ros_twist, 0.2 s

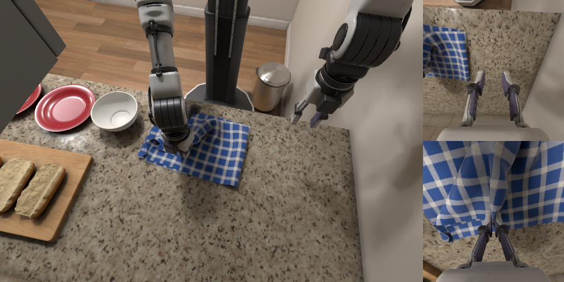R 684 6 31, 0 4 -100, 25 97 4, 3. L 601 311 203, 0 0 -100, 0 100 0, 35. Camera 925 139 632, -45 -8 -89, -21 98 1

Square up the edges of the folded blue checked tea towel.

right_twist: {linear: {x: -0.047, y: -0.035, z: 0.099}, angular: {x: 0.21, y: 0.01, z: -0.34}}
right_gripper: {position: 0.006}
left_twist: {linear: {x: 0.000, y: 0.000, z: 0.000}, angular: {x: 0.00, y: 0.00, z: 0.00}}
left_gripper: {position: 0.035}
